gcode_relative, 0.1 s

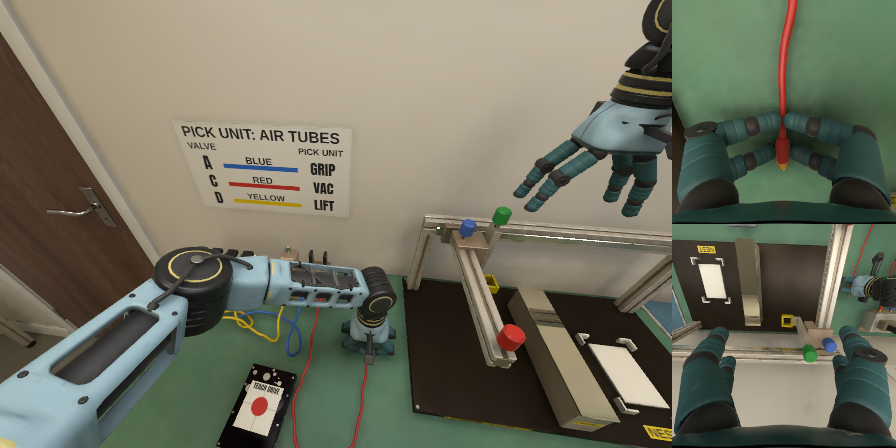R 493 -316 408, 0 0 -100, 0 100 0, 112, tips 19 -66 131, 19 66 131, -19 66 131, -19 -66 131. L 444 -38 -7, -2 0 -100, 4 100 0, 0, tips 19 7 110, 19 -9 110, -19 -15 109, -19 13 109. Base. Camera 139 6 620, 77 7 -63, 9 -100 0

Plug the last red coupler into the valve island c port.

T2 G91 G1 X0.0 Y0.0 Z0.0 A0.0 B0.0 C0.0 S0.2
T2 M100 (thumb) 0.0 -1.6 -3.4
T2 M100 (index) 0.0 6.6 -5.5
T2 M100 (middle) 0.0 7.1 -5.0
T2 M100 (ring) 0.0 -7.9 -5.1
